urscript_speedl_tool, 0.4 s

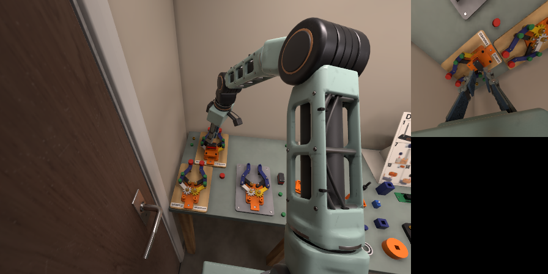R 29 615 584, -17 98 9, -50 -1 -87, 24. Base. Camera 1536, 0 73 69, 100 0 0

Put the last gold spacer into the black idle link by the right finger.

speedl(in_tool([-0.156, -0.054, 0.025, 0.05, 0.00, 0.23]), a=5)
rq_move(217)
set_base([0.000, 0.000, 0.000])
